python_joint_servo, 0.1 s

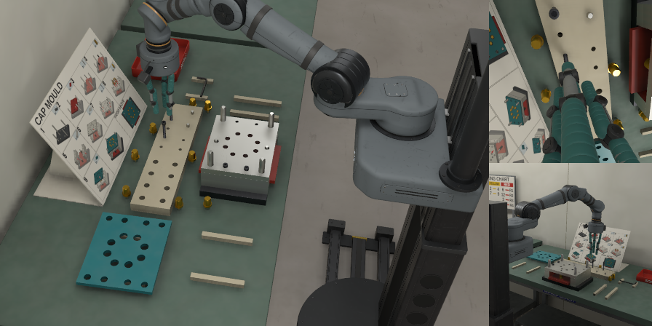R joints -7 28 64 57 -19 70 20, 671 -151 139, -1 1 -100, -86 -50 1, 27. Torso joints 876. Base. Camera 275 1214 1304, 9 -71 -70, -99 -16 4
arm.servo_j([-0.128, 0.488, 1.123, 0.997, -0.334, 1.220, 0.347])
arm.gripper.move(0.027)
torso.move(0.876)
base.move(0.000, 0.000, 0.000)

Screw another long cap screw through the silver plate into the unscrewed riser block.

arm.servo_j([-0.141, 0.501, 1.149, 1.002, -0.319, 1.168, 0.358])
